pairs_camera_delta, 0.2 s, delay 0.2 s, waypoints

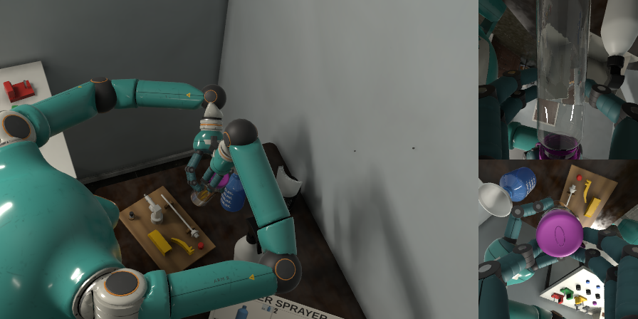R -59 35 1526, -26 37 89, -50 74 -46, 34, tips 0 -25 144, 12 32 146, -12 19 145. L -82 71 1610, -5 100 -1, 96 5 28, 47, tips 0 35 146, 12 -29 145, -12 -27 146. Base. Camera 2300, 11 -56 -82

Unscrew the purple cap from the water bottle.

R: position x=+5 y=-2 z=-7 rotation rx=-0.2 ry=+0.4 rz=+0.3 grip=-14 thumb thumb_x=+0 thumb_y=+28 thumb_z=-12 index index_x=+0 index_y=-25 index_z=-7 middle middle_x=+0 middle_y=-21 middle_z=-9 | L: position x=-1 y=-2 z=-1 rotation rx=+0.1 ry=+0.7 rz=-0.2 grip=-15 thumb thumb_x=+0 thumb_y=-34 thumb_z=-11 index index_x=+0 index_y=+25 index_z=-8 middle middle_x=+0 middle_y=+24 middle_z=-9 | base forward=+0 left=+0 turn_left=+0.0
